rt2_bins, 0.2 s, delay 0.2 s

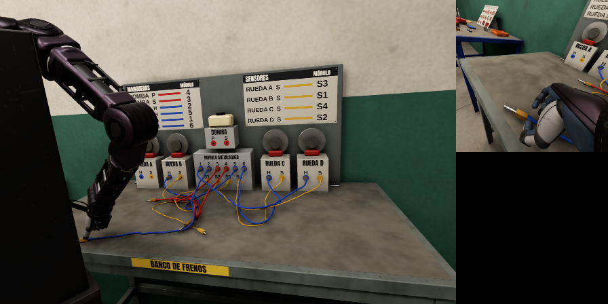R 146 -190 25, 24 38 -89, 85 -52 0, 13, tips 14 21 90, 14 58 91, 5 37 62, -8 34 55, -18 33 50. Base. Camera -701 -34 423, 72 -66 -22, -68 -73 -7

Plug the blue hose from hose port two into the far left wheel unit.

0 129 128 125 128 130 126 213 128 128 128 128 128 128 128 128 128 128 128 128 128 128 128 128 128 128
